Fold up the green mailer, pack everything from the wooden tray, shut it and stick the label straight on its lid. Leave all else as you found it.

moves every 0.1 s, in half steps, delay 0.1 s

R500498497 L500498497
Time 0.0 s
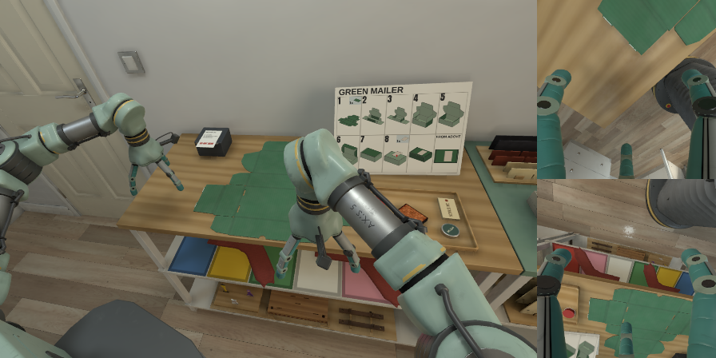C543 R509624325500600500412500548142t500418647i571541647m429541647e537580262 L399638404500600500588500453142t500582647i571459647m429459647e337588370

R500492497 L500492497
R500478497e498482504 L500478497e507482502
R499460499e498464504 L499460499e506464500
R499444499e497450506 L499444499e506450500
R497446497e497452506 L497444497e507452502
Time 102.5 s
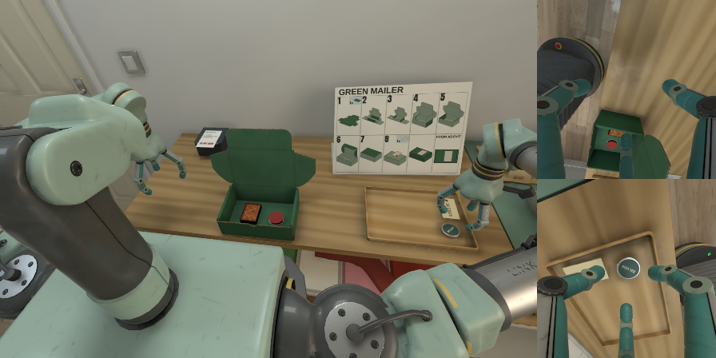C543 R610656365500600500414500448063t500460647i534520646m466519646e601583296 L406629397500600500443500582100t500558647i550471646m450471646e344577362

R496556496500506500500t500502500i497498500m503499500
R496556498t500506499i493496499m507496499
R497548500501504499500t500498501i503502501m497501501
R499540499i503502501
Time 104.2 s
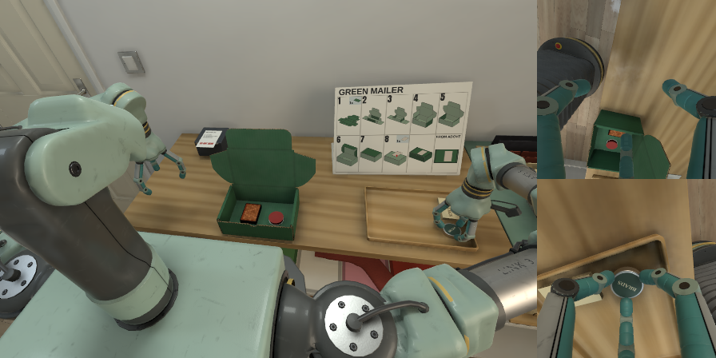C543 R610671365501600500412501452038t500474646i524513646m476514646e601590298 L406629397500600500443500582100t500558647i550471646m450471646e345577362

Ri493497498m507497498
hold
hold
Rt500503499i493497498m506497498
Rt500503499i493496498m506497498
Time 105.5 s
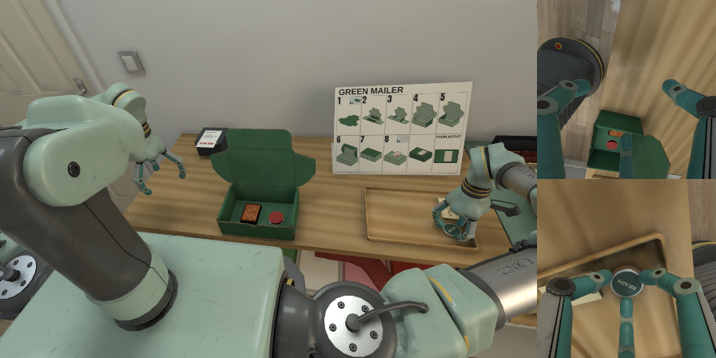C543 R610671365501600500412501452045t500468646i526514646m474515646e600590299 L406629397500600500443500582100t500558647i550471646m450471646e345577363

R499504499t500499500i503502500
R499502496i501500500
hold
R499502496i500500501
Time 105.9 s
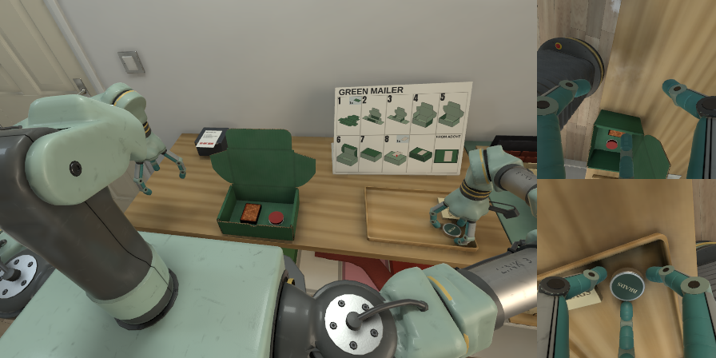C543 R610672365500600500412501452056t500464647i531518646m469518646e600590299 L406629397500600500443500582100t500558647i550471646m450471646e344577362

Rt500501500m500501501
Rt500509500i493496501m507496501
Rt500512500i490495500m510495500
Rt500502499i496498499m504498499
Rt500507497i488494496m512494496
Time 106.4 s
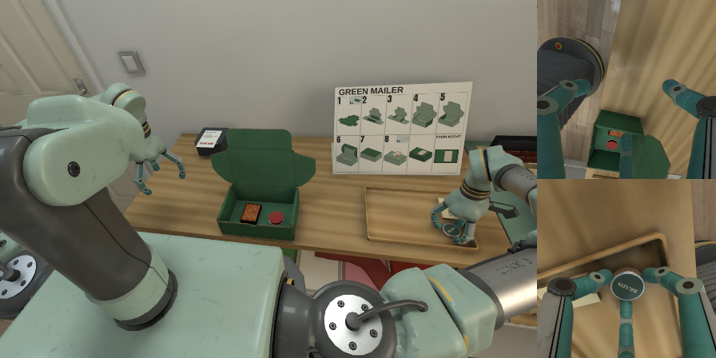C543 R609672365500600500412500452043t500472647i526515647m474515647e600590299 L406629397500600500443500582100t500558647i550471646m450471646e345577362

Rt500513495i482490492m518490492
Rt500517494i479488490m522488490
Rt500515495
Ri480489491
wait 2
R502474496
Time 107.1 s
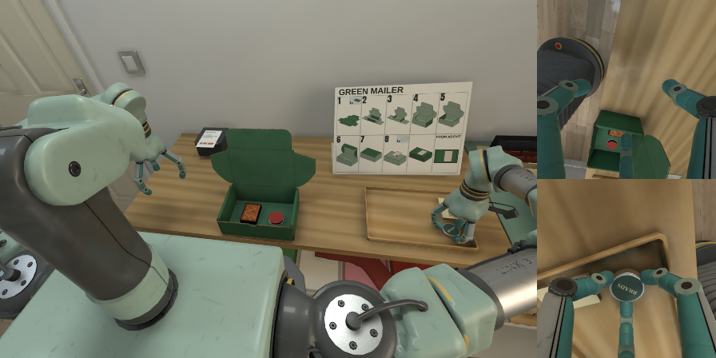C543 R610672365500600501412501452039t500474646i524514646m476514646e600590299 L406629397500600500443500582100t500558647i550471646m450471646e345577362

R499440496
R480392505500498500500
R457368512500496500500e496442498 L497498497
R430392515500492500500e494452511
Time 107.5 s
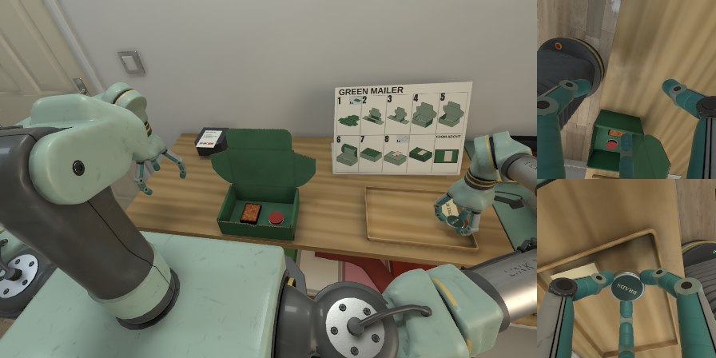C543 R608660366500600501413501451039t500473646i524514646m476514646e601587297 L406629397500600500443500582100t500558647i550471646m450471646e344577362

R410438515500490500500
R387478516499488501500
R372494520499488501500
R355498522500486500500
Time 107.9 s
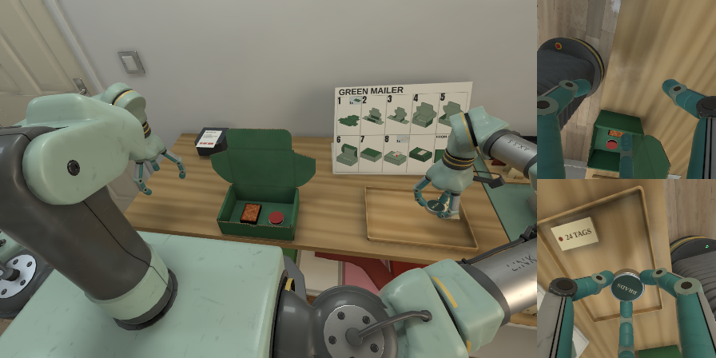C543 R590649369500600501416501445039t500473646i524513646m476514646e600580299 L406629397500600500443500582100t500558647i550471646m450471646e344577362

R345500520500486500500
R338500521500486500500e464490585
R336498523499488501500e452490598
R340494524500488503500e445488600
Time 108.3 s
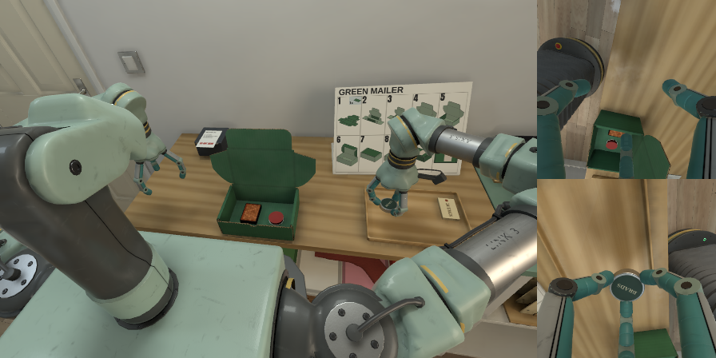C543 R561649374501600500422501438039t500473646i524513646m476514646e596579311 L406629397500600500443500582100t500558647i550471646m450471646e344577362

R348492523500488503500
R352494522501490501500
R350496520501492501500
R350500523501494501500
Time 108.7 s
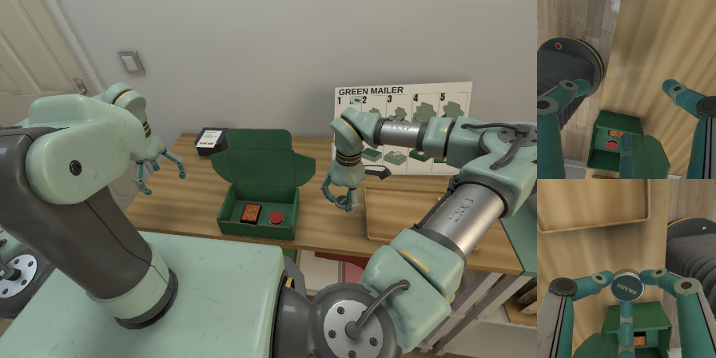C543 R532649379501600500426501433039t500473646i524513645m476514646e584577330 L406629397500600500443500582100t500558647i550471646m450471646e344577362

R350500526500494500500t500515494i480491491m520488491
R353500523500494500500
R360504519
R375530517
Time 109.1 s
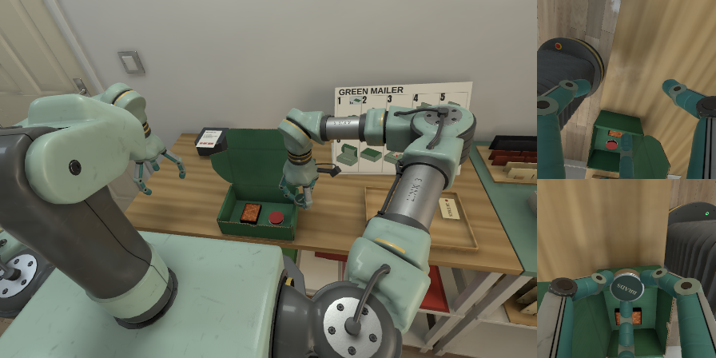C543 R503649384501600500429501430039t500473646i524514645m475514646e566578348 L406630397500600500443500582100t500558647i550471646m450471646e344577362

R396560517
R434580511
R474582505
R499568499
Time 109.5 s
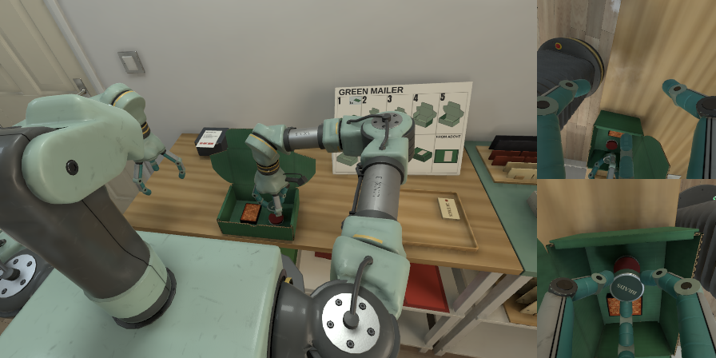C543 R486661388501600500429501430039t500473646i523514645m475514646e548585359 L405630397500600500443500582100t500558647i550471646m450471646e344577362

R506550497
R504524499
R501508499
hold
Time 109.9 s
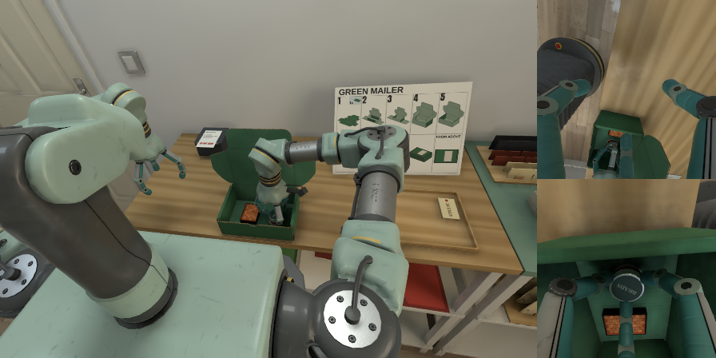C543 R486670388501600500429501430039t500473646i523514645m475514646e548593359 L406629397500600500443500582100t500558647i550471646m450471646e344577362

hold
hold
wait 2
R504498496 L504496496
R506498497
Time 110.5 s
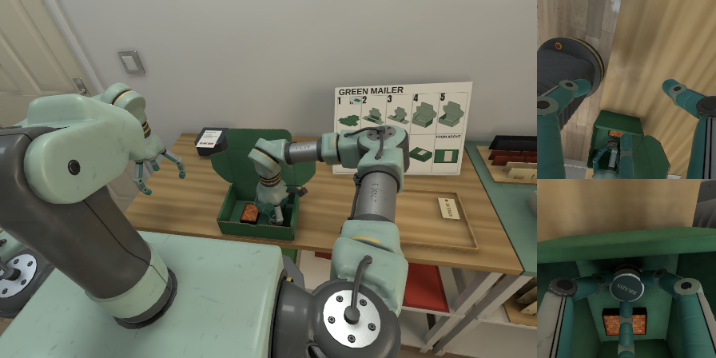C543 R486670388501600500429501430039t500473646i523514645m475514646e547593359 L406629397500600500443500582100t500558647i550471646m450471646e344577362

hold
Ri481490492m522489491
hold
hold
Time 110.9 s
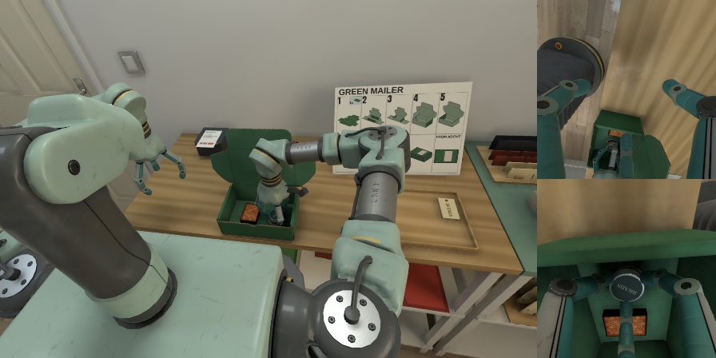C543 R486670388501600500429501430039t500474646i524514646m475514646e548593359 L406629397500600500443500582100t500558647i550471646m450471646e345577363

Rt500512496i484492494m517491493
Rt500505499i494497498m507496498
R502496496t500499500i500501500m499500500
Rt500498500i501501500m498501500
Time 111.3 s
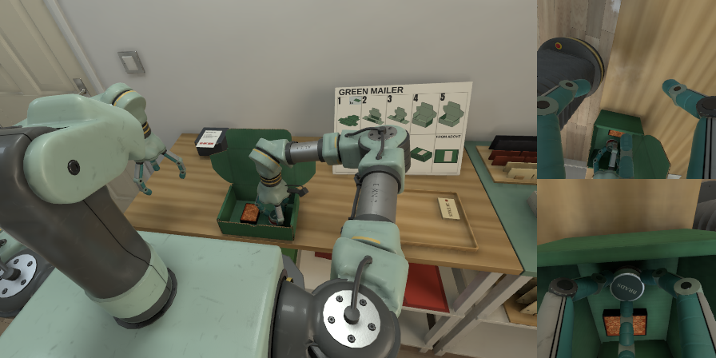C543 R486670388501600500429501430040t500473646i525514646m475514646e548593359 L406629397500600500443500582100t500558647i550471646m450471646e345577363

Rt500497500i502502500m497501500
Rt500496500i503502500m497502500
Rt500493500i506503500m495503500
R501498499t500494500
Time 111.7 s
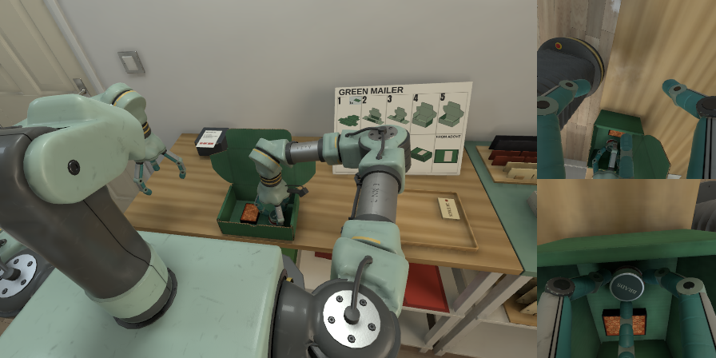C543 R486670387501600500429501430048t500469646i527516646m472516647e548593359 L406629397500600500443500582100t500558647i550471646m450471646e345577363

hold
Rt500498500
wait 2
R502492496
R501468499
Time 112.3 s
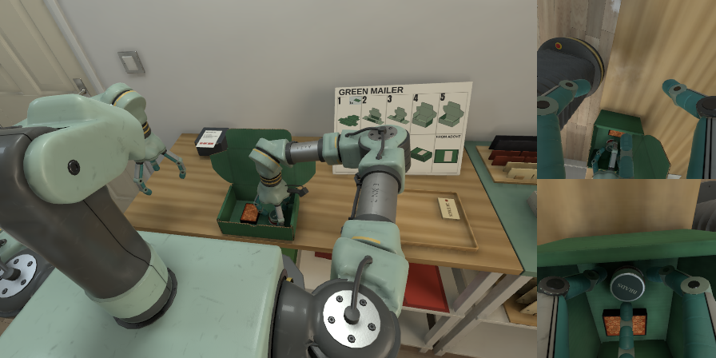C543 R486670388501600500429501430057t500463646i532518646m468518647e548593359 L406629397500600500443500582100t500558647i550471646m450471646e345577363

R503438500
R513402496
R532382490
R574402481500506500500
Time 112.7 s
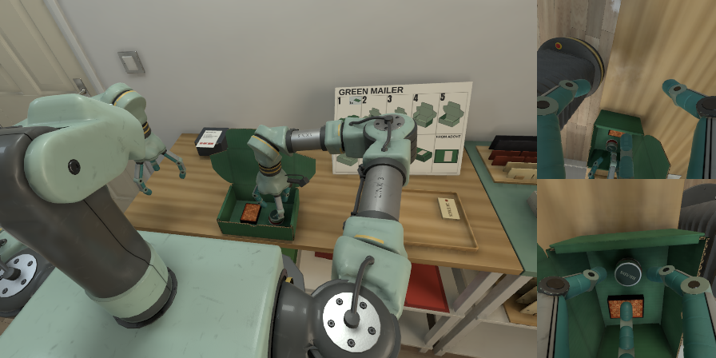C543 R488657387501600501429501430057t500463646i532518646m468518647e549586358 L406629397500600500443500582100t500558647i550471646m450471646e345577363

R616442472499514501500t500499500i501501500m499501500 L503496497
R646480469499526501500
R656494471500532500500t500498500i502501500m498501500
R654500475500530500500e597496414
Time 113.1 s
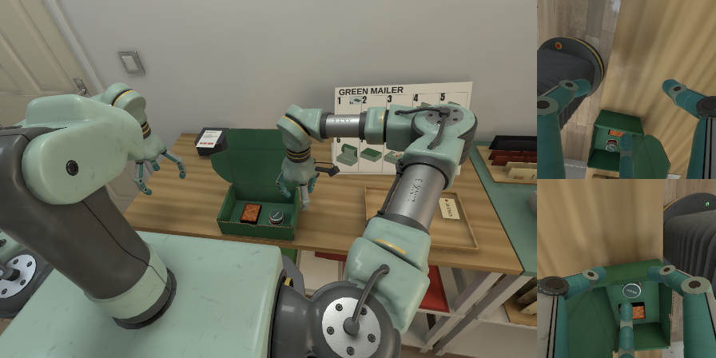C543 R509647383500600501422500438059t500462646i532519646m467519647e566577348 L406629397500600500443500582100t500558647i550471646m450471646e345577363

R650502480500522500500t500498500i502501500
R649504485499516499500m499501500
R653504490499514499500m499501500
R659502498499514499500t500499500m499501500
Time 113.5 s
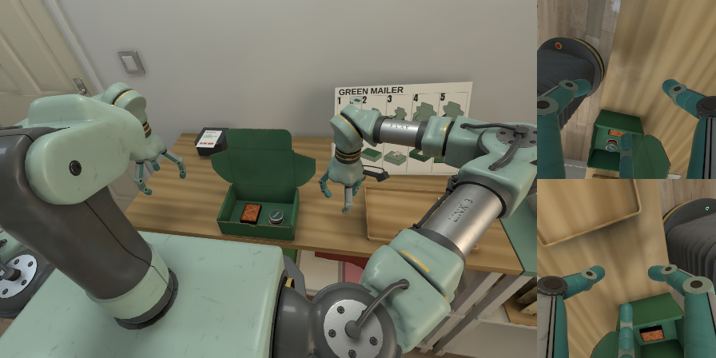C543 R538648379500600500413500450063t500460646i534520646m466519647e584577330 L406629397500600500443500582100t500558647i550471646m450471646e345577363

R660502503500512500500t500499500i501501500m498501500
R660502505501512499500t500499500
R658502507501512499500t500498500i502501500
R651502505500512497500t500499500
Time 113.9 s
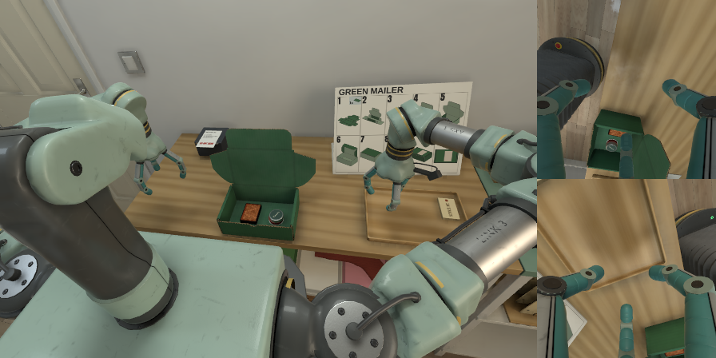C543 R569649380499600500409500457065t500460646i535520646m465520647e593579316 L406629397500600500443500582100t500558647i550471646m450471646e345577363

R643502505500512497500t500498500m499501500
R629508501500512497500
R616514502501512499500i501501500m498501500
R599530501501512499500
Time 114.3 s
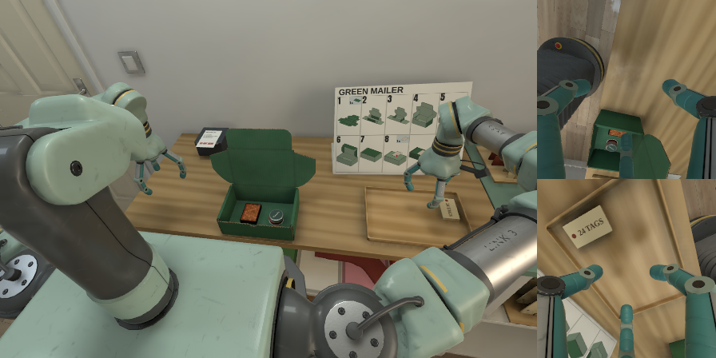C543 R596650381500600500406500465068t500458646i536521646m464521647e596581311 L406629397500600500443500582100t500558647i550471646m450471646e345577363

R585544501501510499500
R554536499500508497500
hold
hold
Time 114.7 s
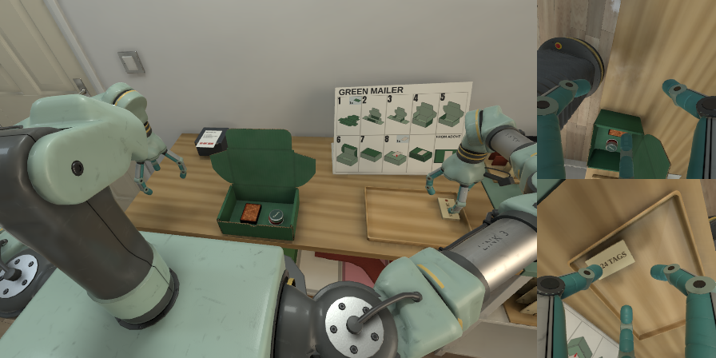C543 R610657381500600500404500471069t500458646i537521646m463522647e595585313 L406629397500600500443500582100t500558647i550471646m450471646e345577363

R497496497
hold
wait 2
R496498498 L497500500
R494496500 L496500498
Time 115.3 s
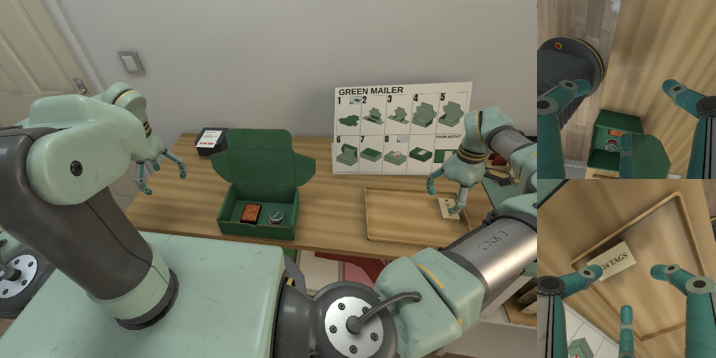C543 R610657381501600500404501471069t500458646i537521646m463522647e595585313 L406629397500600500443500582100t500558647i550471646m450471646e345577363

hold
hold
hold
R502524496
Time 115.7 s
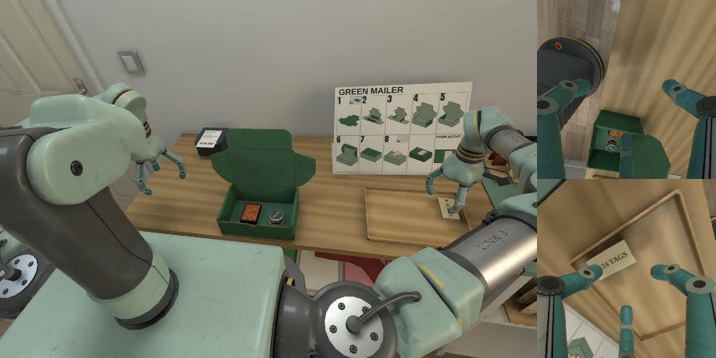C543 R610657381501600500404501471069t500458646i537521646m463522647e595585313 L406629397500600500443500582100t500558647i550471646m450471646e344577362

R503550494
R500564494
R499556499
R496540498
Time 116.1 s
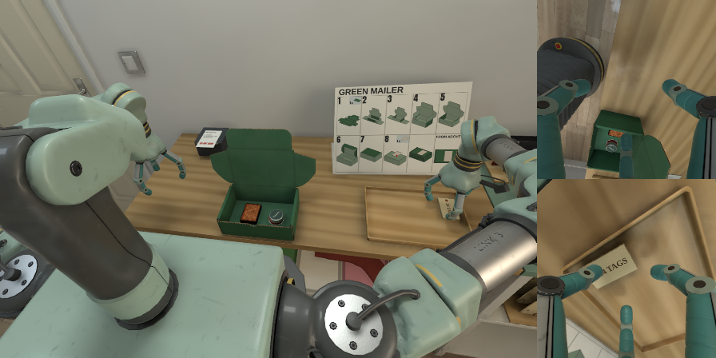C543 R610665381501600500404501471069t500458646i537521646m463522647e595589314 L406629397500600500443500582100t500558647i550471646m450471646e344577362

R494526500
R490512501
R484508501e494498514
R477508505t500500501e492498515
